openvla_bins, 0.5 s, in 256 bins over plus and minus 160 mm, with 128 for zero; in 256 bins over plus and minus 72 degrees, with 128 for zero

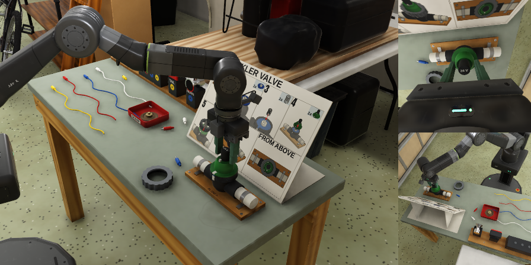R 72 58 1091, 0 83 55, 62 43 -65, 46. Camera 770, 0 -84 -55

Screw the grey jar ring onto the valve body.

126 106 114 128 127 127 118
